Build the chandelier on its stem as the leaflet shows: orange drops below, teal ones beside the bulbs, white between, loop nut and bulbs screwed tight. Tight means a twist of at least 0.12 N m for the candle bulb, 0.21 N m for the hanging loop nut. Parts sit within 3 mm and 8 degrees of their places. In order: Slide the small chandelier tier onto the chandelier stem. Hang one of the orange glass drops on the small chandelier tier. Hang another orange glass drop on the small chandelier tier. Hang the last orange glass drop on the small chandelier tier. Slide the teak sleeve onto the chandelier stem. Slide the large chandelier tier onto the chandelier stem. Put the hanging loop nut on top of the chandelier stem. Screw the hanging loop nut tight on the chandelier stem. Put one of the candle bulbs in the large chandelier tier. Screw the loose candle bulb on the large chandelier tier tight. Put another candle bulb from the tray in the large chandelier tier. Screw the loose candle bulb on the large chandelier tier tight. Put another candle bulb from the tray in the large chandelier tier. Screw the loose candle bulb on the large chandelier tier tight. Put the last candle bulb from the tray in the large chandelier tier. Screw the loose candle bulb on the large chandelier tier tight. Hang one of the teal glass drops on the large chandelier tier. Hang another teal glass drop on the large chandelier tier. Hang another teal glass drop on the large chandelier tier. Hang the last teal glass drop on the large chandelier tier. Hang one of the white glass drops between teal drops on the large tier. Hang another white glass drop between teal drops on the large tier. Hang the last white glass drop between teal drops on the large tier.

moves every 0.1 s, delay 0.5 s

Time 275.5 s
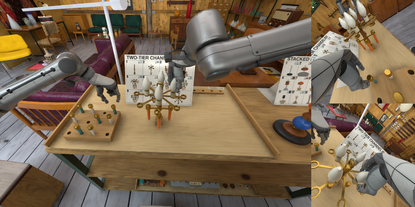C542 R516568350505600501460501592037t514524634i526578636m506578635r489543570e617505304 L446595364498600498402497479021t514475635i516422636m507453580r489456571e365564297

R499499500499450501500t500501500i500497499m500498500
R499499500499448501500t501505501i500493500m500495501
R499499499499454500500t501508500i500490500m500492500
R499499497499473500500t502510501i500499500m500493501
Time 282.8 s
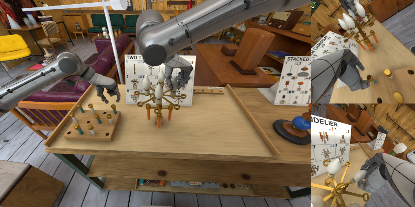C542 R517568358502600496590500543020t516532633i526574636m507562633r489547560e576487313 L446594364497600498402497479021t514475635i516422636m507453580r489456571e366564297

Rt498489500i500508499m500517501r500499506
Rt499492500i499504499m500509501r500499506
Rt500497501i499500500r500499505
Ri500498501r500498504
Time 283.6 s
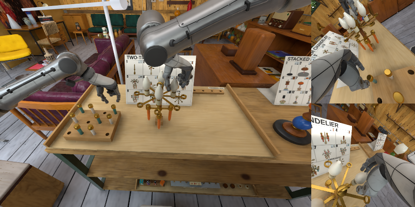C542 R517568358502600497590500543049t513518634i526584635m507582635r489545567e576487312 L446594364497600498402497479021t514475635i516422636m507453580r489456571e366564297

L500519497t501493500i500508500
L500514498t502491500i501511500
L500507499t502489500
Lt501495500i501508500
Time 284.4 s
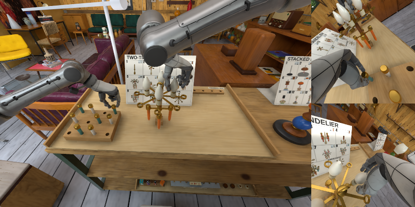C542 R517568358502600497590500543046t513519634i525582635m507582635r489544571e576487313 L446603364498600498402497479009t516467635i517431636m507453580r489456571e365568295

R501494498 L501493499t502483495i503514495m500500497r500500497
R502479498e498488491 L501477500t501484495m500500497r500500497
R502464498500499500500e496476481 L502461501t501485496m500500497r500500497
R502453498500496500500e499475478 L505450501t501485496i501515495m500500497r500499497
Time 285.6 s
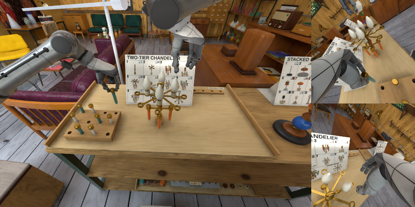C542 R526546358502600497582500557046t513519634i525582635m507582635r489544571e589477300 L454573367498600498402497479008t516467634i517434635m507453570r489455562e372556306

R552507499500488500500e549530475 L544466510t501485495
R553507500500488500500e545529471 L545466511t501485496
R552507500500489500500 L545468510t501485496
R550508498500490500500 L546472510t501485496
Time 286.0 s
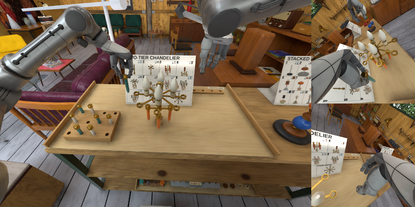C542 R548549357503600497570500571046t513519634i525582635m507582635r489544571e612484290 L472559372497600497402497479008t516467634i517434635m507452568r489453560e386549320

R544506497501491500500 L544482510t501484495
R534504498501492500500 L537505508t501484495
R522502499500495500500 L526524506t501484495
R509501499500498500500 L511530504t501485496
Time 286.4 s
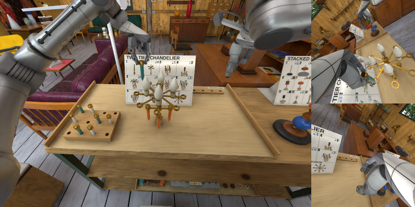C542 R570552356503600498557500583046t513519634i525582635m507582635r489544571e631496277 L491545377497600497402496479008t516467634i517434635m507452568r489453560e404539330

L501523501t501485496e498512501
L499512499t501485496
Lt501485495
Lt501484495
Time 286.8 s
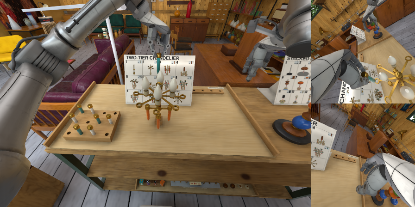C542 R585555356503600498547500589046t513519634i525582635m507582635r489544571e640504266 L507545381497600497402496479008t516467634i517434635m507452568r489453560e418537335

Lt501484495
Lt501485496
Lt501485496
Lt501485496
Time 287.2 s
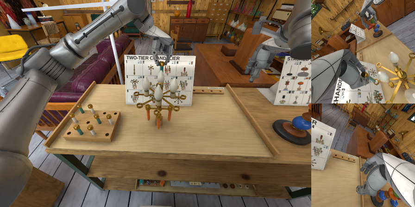C542 R586555355503600498546500589046t513519634i525582635m507582635r489544571e642505265 L509552381497600498402497479008t516467634i517434635m507452568r489453560e418541335

R499498499 Lt501484495
Lt501484495
Lt501484496
Lt501485496
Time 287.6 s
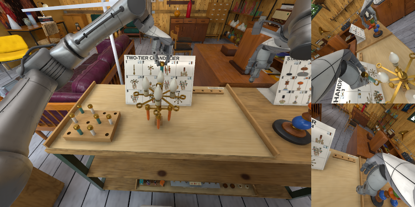C542 R586555356503600498546500589046t513519634i525582635m507582635r489544571e641505265 L509552382497600498402497479008t516467634i517434635m507452568r489453560e417541335

Lt501485496
R497499499 L497499499t501485495
R497498499 Lt501484495
R497498499 L497499499t501485495
Lt501485496
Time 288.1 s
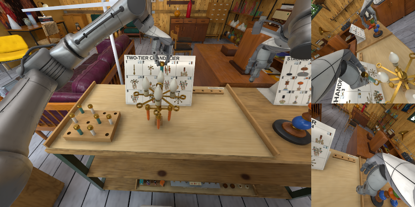C542 R586555356503600498546500589046t513519634i525582635m507582635r489544571e641504265 L509552382497600498402497479008t516467634i517434635m507452568r489453560e417541335

Lt501485496
Lt501485496
L499500498t501484495
L500503496t501484495
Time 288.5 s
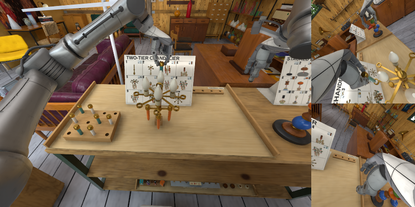C542 R585555356503600498546500589046t513519634i525582635m507582635r489544571e641504265 L508552382497600498402497479008t516467634i517434635m507452568r489453560e417541335

L500511496t501484496
L499521498t501485496
R499499499 L498530499t501485496
L499536499t501484495
L500534500t501484495
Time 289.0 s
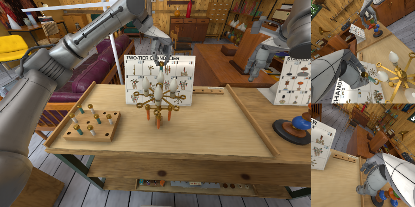C542 R585555356503600498546500589046t513519634i525582635m507582635r489544571e641504265 L508552381497600498402497479008t516467634i517434635m507452568r489453560e417541335

L500528499t501485495
L499518498t501485496
L499507498t501485496
Lt501485496
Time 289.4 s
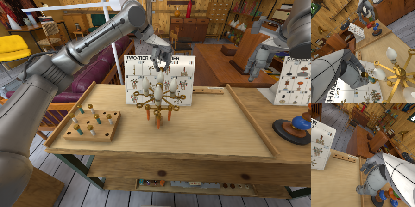C542 R585555356503600498546500589046t513519634i525582635m507582635r489544571e641504265 L508561381497600498402497479008t516467634i517434635m507452568r489453560e415547335

Lt501484495
Lt501484495
Lt501484496
Lt501485496
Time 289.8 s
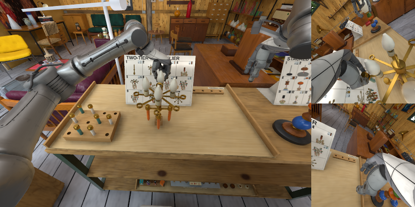C542 R585555356503600498546500589046t513519634i525582635m507582635r489544571e641504265 L509574381497600498402497479008t516467634i517434635m507452568r489453560e413555334

Lt501485496
Lt500492498i501508498
L499500499t500500499i500500501
Lt500501500i500499500
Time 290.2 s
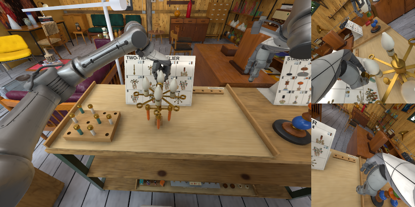C542 R585555356503600498546500589046t513519634i525582635m507582635r489544571e641504265 L509574381497600498402497479008t516467634i517434635m507452568r489453560e414555334

hold
Lt500501500i500500499
Li500499500
L498490499t499504500i499495500m500500501
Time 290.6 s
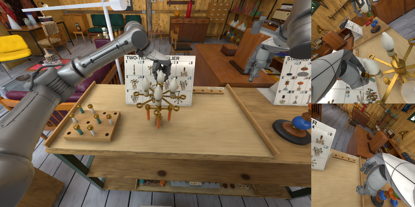C542 R585555356503600498546500589046t513519634i525582635m507582635r489544571e641504265 L509574381497600498402497479009t516467634i516433636m507452568r489453560e414555334

L498474499500499500500t499507500i500491500m500500502r500502505
L491464496499496499500t499506500m500501508
L477465490498492499500t499503500i500496500m500500506r500501506
L464479485498490499500m499500507r500501506
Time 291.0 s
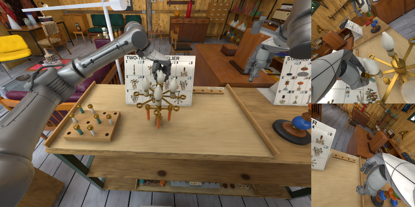C542 R585555356503600498546500589046t513519634i525582635m507582635r489544571e641504265 L509574381497600498402497479012t515470634i517432636m507452567r489453560e414555334

L457501482497490499500m499501506
L454517481497491499500m500501504r500501504e455512478
L453524480497493499500m500500502r500501502e454514474
L453524480497493499500m500500501e454513470
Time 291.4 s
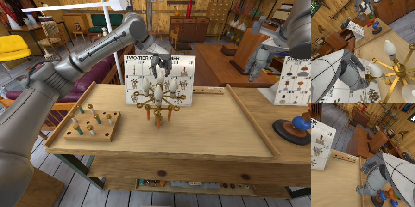C542 R585555356503600498546500589046t513519634i525582635m507582635r489544571e641504265 L507565380498600497403497477021t514475634i516424636m507452571r489455564e413550334

L452523481498493499500e456513467
Re498496502 L452524481498493499500m500500501
L454524481497493499500
L455524481497493499500
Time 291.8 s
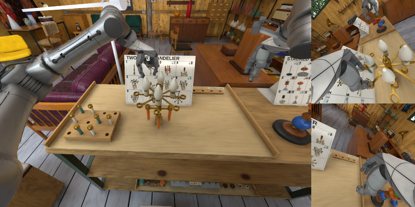C542 R585555356503600498546500589046t513519634i525582635m507582635r489544571e641504265 L489564373500600494408498461022t514476634i516423636m507453579r489456571e391552323

L454524480497492500500
L452524480498492500500
L453523481498493499500
L454522481498493499500
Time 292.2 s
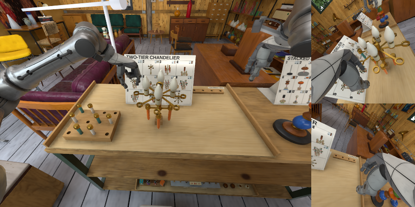C542 R586555356503600498546500589046t513519634i525582635m507582635r489544571e641503265 L469574365503600492412499452022t514476634i516423636m507453580r489457571e372556308

L455521481498493500500
L462518484498494500500
L472513488498496500500
L484508492499498500500
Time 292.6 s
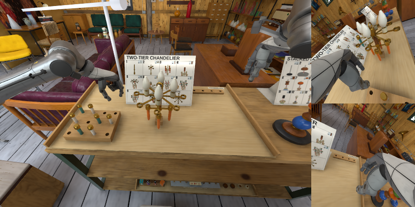C542 R586555356503600498546500589046t513519634i525582635m507582635r489544571e641504265 L449585357506599489419498442022t514476634i516423636m507453580r489457571e358556287

L493503497499499500500
L499500499
hold
hold
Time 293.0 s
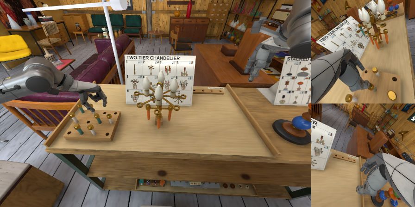C542 R586555356503600498546500589046t513519634i525582635m507582635r489544571e641504266 L431593350508599487424498435022t514476634i516423636m507453580r489457571e351549270

hold
hold
hold
hold
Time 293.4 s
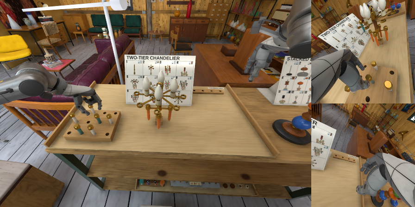C542 R586555356503600498546500589046t513519634i525582635m507582635r489544571e641504266 L428595349509599486425498434022t514476634i516423636m507453580r489457571e350549268

hold
L501499499
L502499499
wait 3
L500509499
L501518499t500497500i500503500
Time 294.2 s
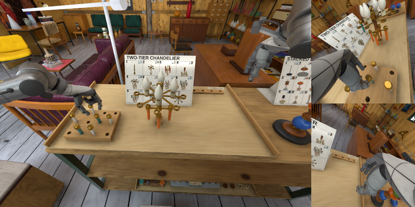C542 R586555356503600498546500589046t513519634i525582635m507582635r489544571e641504266 L429595349508599486425497434022t514476634i516423636m507453580r489457571e350549269

L501519499t501494500i500507500
L501515499t501491500i500510500
L501508499t502490500i501511500
Lt502490500i501507500
Lt500499499i500504499
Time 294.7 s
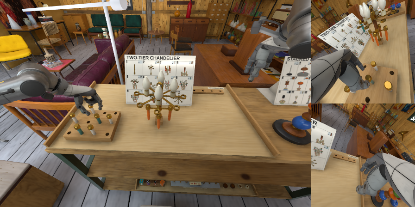C542 R586555356503600498546500589046t513519634i525582635m507582635r489544571e641504266 L429596349508599486425497434022t514476634i516423636m507453580r489457571e350550269

Lt500494498i501510497m500500498r500500498
Lt501488496i502515495m500500496r500500497
Lt501485495i502515495r500500497
L500497499t502483495i503515495m500500497r500500497
